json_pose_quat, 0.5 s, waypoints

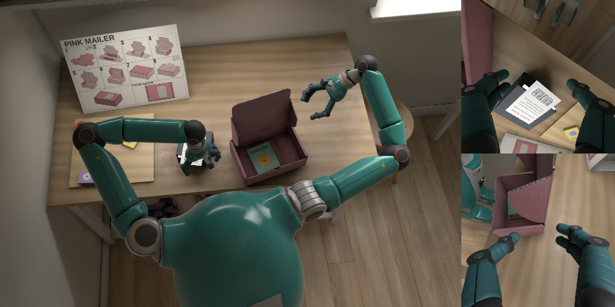R 415 -395 972, 0 70 -72, 100 1 0, 58, tips 0 -38 145, 12 37 147, -12 37 147. L 339 20 908, 0 -1 -100, -30 95 -1, 93, tips 0 56 146, 12 -54 146, -12 -54 146. Base. Camera -302 57 2286, 43 -9 -90, -27 -96 -3
{"right": {"position": [0.415, -0.395, 0.972], "rotation": [0.265, -0.653, -0.657, -0.267], "gripper": 0.058, "thumb": [0.000, -0.038, 0.145], "index": [0.012, 0.037, 0.147], "middle": [-0.012, 0.037, 0.147]}, "left": {"position": [0.339, 0.020, 0.908], "rotation": [0.001, 0.150, -0.989, 0.006], "gripper": 0.093, "thumb": [0.000, 0.056, 0.146], "index": [0.012, -0.054, 0.146], "middle": [-0.012, -0.054, 0.146]}, "base": [0.000, 0.000, 0.000]}

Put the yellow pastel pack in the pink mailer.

{"right": {"position": [0.415, -0.394, 0.972], "rotation": [0.266, -0.652, -0.659, -0.263]}, "left": {"position": [0.424, 0.113, 0.901], "rotation": [-0.001, 0.253, -0.967, 0.007], "gripper": 0.083, "thumb": [0.000, 0.051, 0.146], "index": [0.012, -0.048, 0.147], "middle": [-0.012, -0.049, 0.147]}}
